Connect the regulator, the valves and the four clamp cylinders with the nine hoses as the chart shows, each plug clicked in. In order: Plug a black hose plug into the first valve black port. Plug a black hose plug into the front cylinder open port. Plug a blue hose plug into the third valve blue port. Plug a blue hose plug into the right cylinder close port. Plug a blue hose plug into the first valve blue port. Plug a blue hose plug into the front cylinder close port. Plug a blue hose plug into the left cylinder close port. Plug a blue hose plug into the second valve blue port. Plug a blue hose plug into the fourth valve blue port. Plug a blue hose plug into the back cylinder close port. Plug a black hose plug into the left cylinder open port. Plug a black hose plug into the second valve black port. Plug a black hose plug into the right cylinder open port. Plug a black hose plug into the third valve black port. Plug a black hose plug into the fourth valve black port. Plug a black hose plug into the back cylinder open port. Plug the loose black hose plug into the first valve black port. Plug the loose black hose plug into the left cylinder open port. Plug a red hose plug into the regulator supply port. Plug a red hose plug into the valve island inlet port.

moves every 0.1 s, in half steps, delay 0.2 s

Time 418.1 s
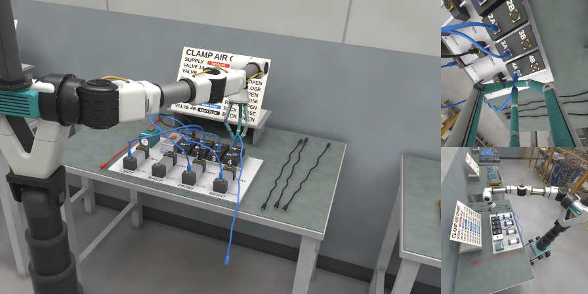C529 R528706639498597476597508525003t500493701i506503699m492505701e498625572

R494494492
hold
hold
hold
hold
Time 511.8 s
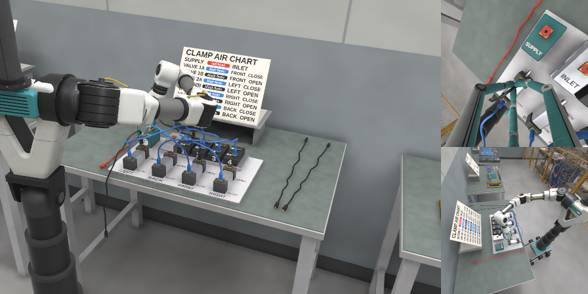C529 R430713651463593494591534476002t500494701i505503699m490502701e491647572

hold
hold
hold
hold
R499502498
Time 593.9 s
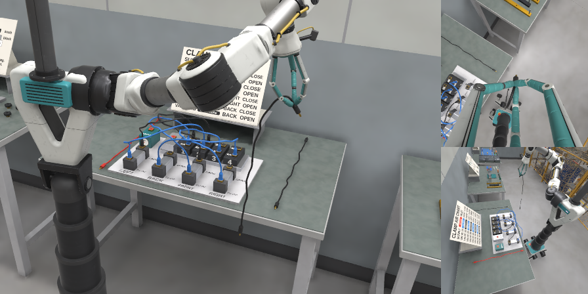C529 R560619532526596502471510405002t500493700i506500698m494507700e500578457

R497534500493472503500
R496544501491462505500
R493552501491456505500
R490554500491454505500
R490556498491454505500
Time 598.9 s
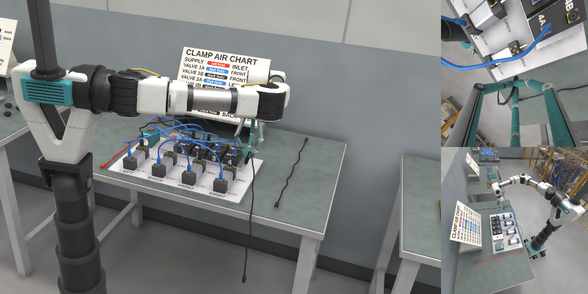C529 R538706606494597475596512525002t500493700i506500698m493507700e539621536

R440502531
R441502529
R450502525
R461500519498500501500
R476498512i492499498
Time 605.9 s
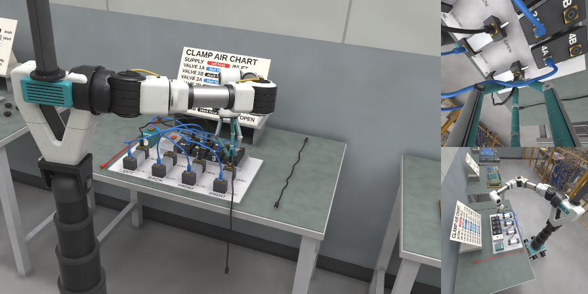C529 R522712617507595471597500524002t500494700i506500698m493507700e536625553

hold
hold
hold
hold
hold
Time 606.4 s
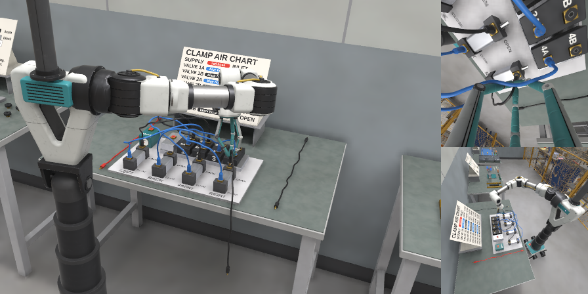C529 R522712617507595471597500524002t500494700i506500698m493507700e536625553

hold
hold
hold
hold
hold
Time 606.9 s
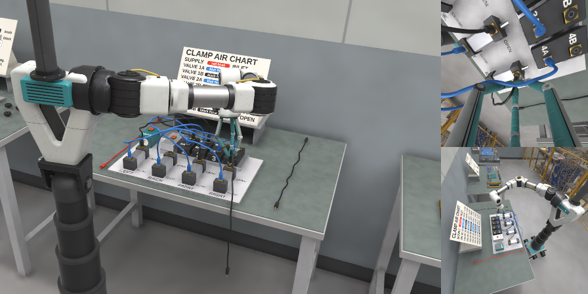C529 R522712617507595471597500524002t500494700i506500698m493507700e536625553

hold
hold
hold
hold
hold
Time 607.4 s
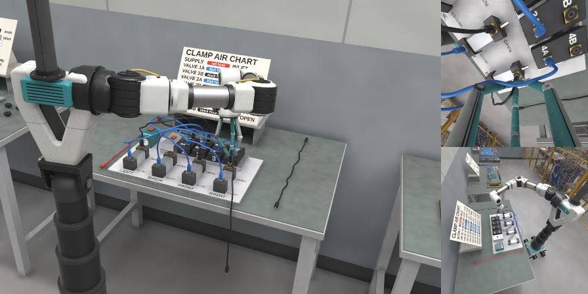C529 R522712617507595471597500524002t500494700i506500698m493507700e536625553

hold
hold
hold
hold
hold
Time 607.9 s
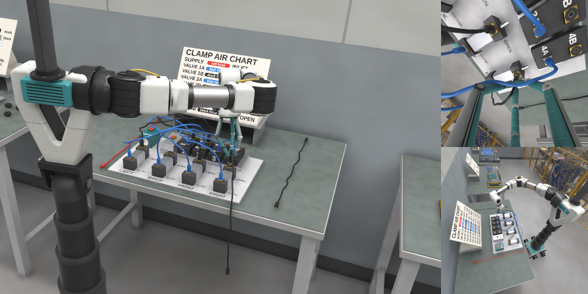C529 R522712617507595471597500524002t500494700i506500698m493507700e536625553

hold
hold
hold
hold
hold
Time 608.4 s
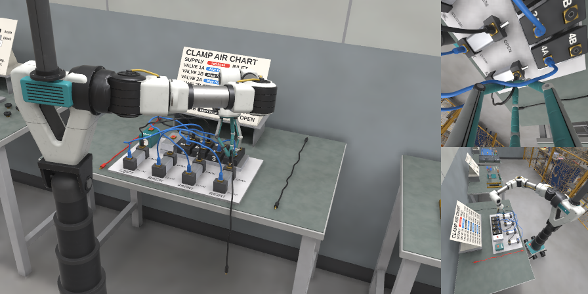C529 R522712617507595471597500524002t500494700i506500698m493507700e536625553

hold
hold
hold
hold
hold
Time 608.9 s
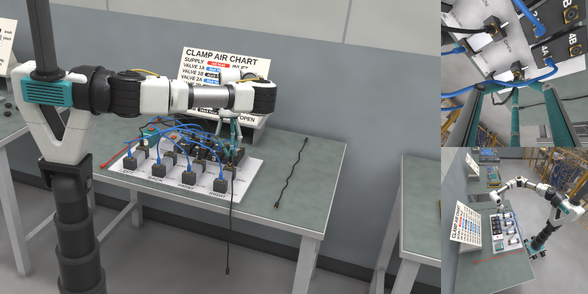C529 R522712617507595471597500524002t500494700i506500698m493507700e536625553

hold
hold
hold
hold
hold
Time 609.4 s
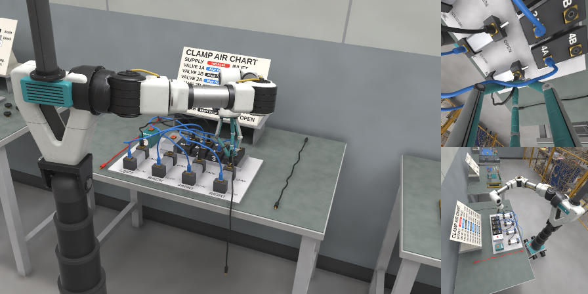C529 R522712617507595471597500524002t500494700i506500698m493507700e536625553

hold
hold
R497500497
R499500496
hold
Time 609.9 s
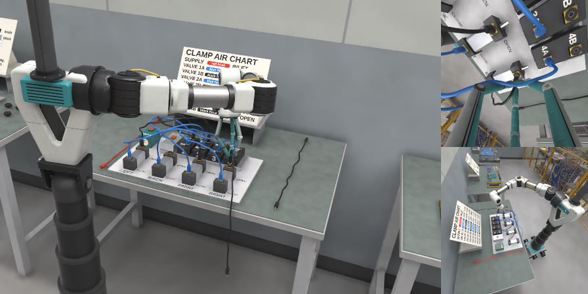C529 R522712617507595471597500524002t500494700i506500698m492507700e536625553

hold
hold
hold
hold
hold
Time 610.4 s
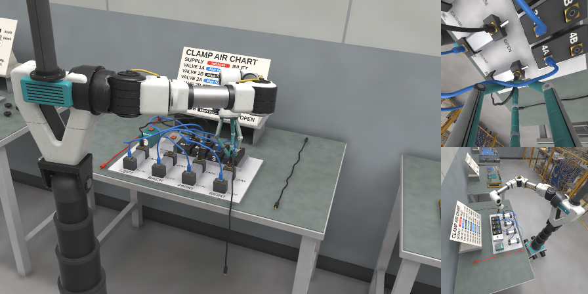C529 R522712616507595471597500524001t500494700i506500698m492507700e536625552

hold
hold
hold
hold
R497500500
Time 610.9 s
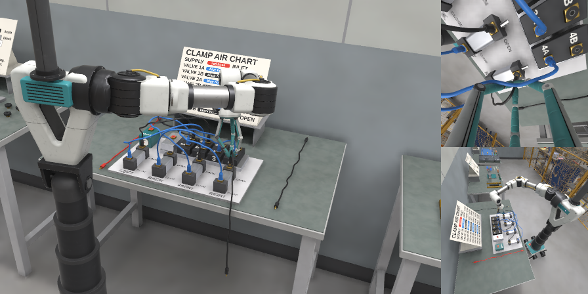C529 R522712616507595471597500524001t500494700i506500698m492507700e536625552

R497502500
R497506500
R499506498
R499508498
R497508500
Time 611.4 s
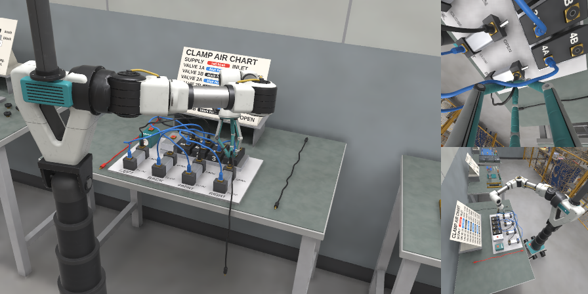C529 R522713617507595471597500524001t500494700i506500698m492506700e536625552

R497508500
R496508498
R497508497
hold
hold
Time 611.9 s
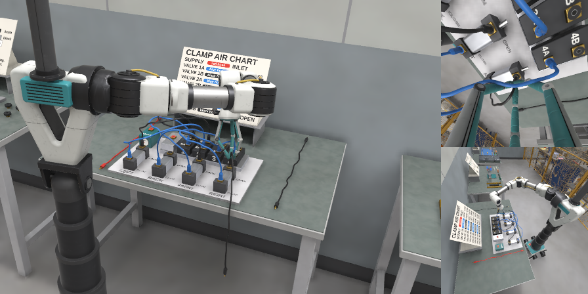C529 R522714617507595471597500524001t500494700i505500697m492506700e535625553

hold
hold
hold
hold
hold
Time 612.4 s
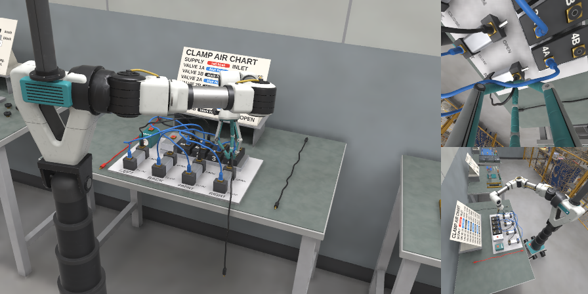C529 R522714617507595471597500524001t500494700i505500697m492506700e535625553

hold
hold
hold
hold
hold
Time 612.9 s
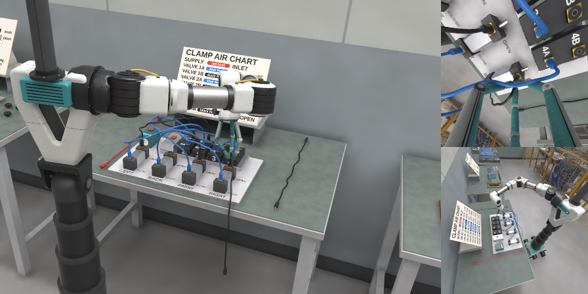C529 R522714617507595471597500524001t500494700i505500697m492506700e535625553

hold
R499502496508500501500
R498502494515500503500
R498500491522500505500
R498500491525500505500
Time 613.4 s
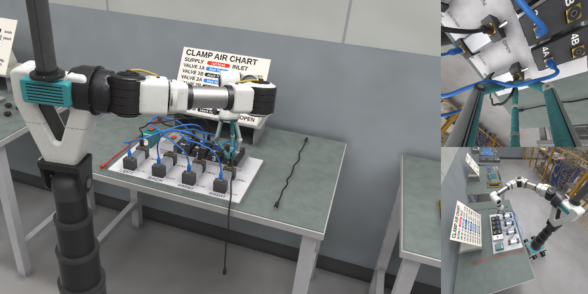C529 R522714617507596473597500524001t500494700i505500697m492506700e536625552

R499500493526500507500
R498502491528500506500
R497502493528500506500
R497502493526500507500
R496502495519500505500
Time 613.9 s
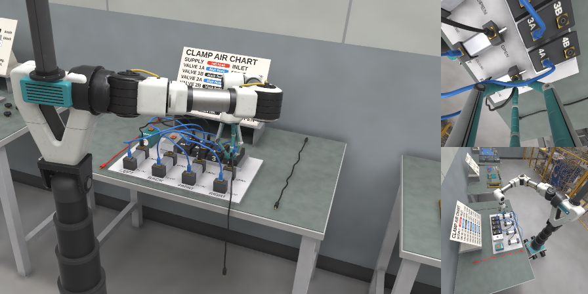C529 R522714617503599488597500524001t500495700i505500698m492507700e538624540

hold
hold
hold
hold
hold
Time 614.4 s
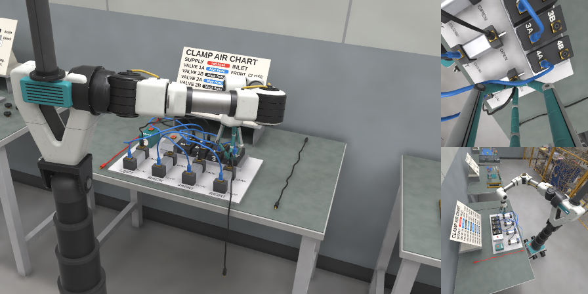C529 R522715616501600500597499524001t500495700i506500698m492507700e539622532

hold
hold
R497504500
R496506498
R496510498
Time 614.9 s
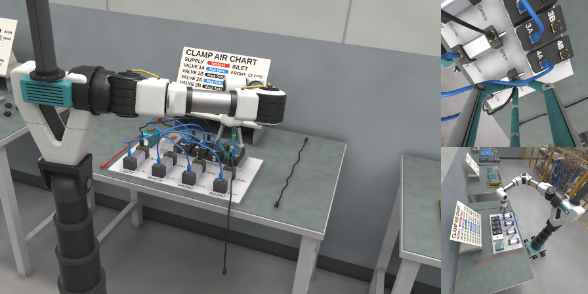C529 R522715616501600500597499524001t500495700i506500698m492507700e540622532

R496514498
R499516498
R499516498
hold
hold
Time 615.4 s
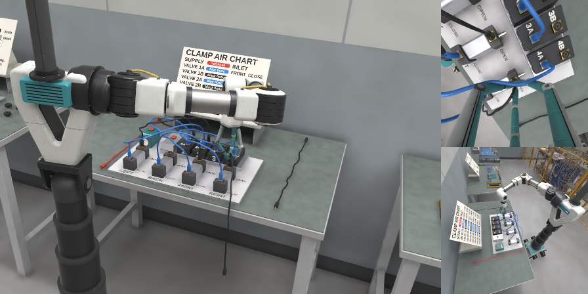C529 R521715616501600500597499524002t500495700i506500698m492507700e539622532

hold
hold
hold
hold
hold
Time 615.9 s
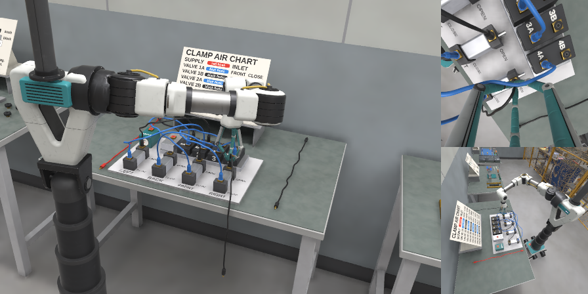C529 R522716616501600500597499524002t500495700i506500698m492507700e539623532

hold
hold
hold
hold
R497510500
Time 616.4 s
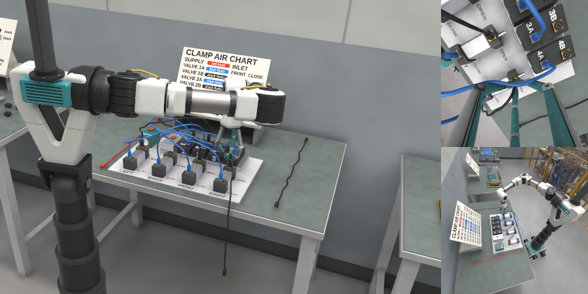C529 R522716616501600500597499524002t500495700i506500698m492507700e539623532

R497514500
R497518500
R496520498
hold
hold
